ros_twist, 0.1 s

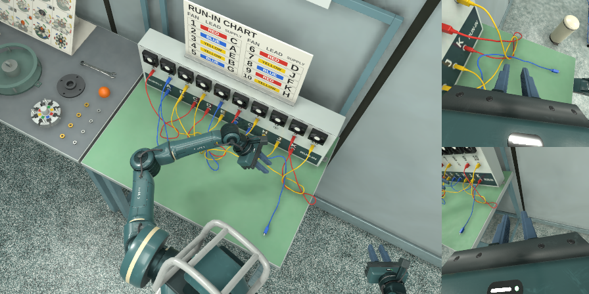R 419 -407 210, 75 39 -53, 46 -89 0, 24. L 537 27 147, 9 -70 -71, -99 -12 0, 24. Base. Camera -105 -54 1593, 40 16 -90, 46 -89 4

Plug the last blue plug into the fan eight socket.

right_twist: {linear: {x: 0.000, y: 0.000, z: 0.000}, angular: {x: 0.00, y: 0.00, z: 0.00}}
right_gripper: {position: 0.024}
left_twist: {linear: {x: -0.081, y: -0.069, z: -0.038}, angular: {x: 0.00, y: 0.01, z: -1.03}}
left_gripper: {position: 0.024}
cmd_vel: {linear: {x: 0.000, y: 0.000}, angular: {z: 0.00}}
